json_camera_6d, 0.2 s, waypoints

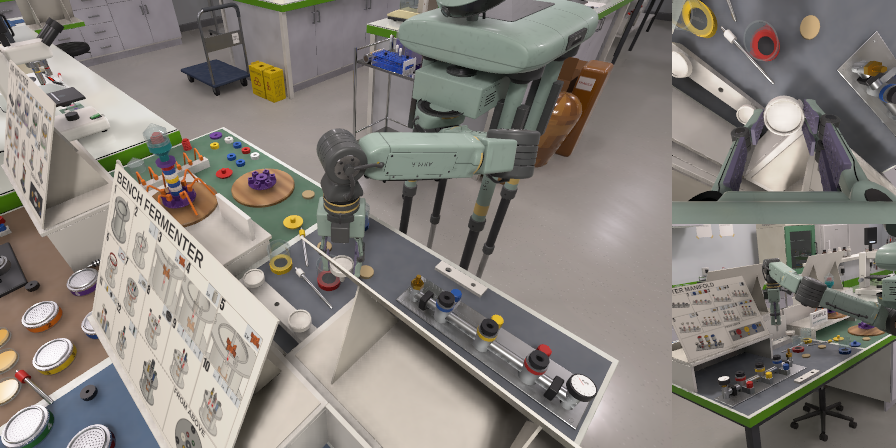R 12 78 745, 1 75 66, 100 4 -7, 48. Base. Camera 729, -2 -75 -66
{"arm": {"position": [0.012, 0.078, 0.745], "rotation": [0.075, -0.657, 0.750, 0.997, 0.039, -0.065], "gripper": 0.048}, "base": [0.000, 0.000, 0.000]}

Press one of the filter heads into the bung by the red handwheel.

{"arm": {"position": [0.068, 0.077, 0.729], "rotation": [0.058, -0.663, 0.747, 0.998, 0.024, -0.056], "gripper": 0.039}, "base": [0.000, 0.000, 0.000]}
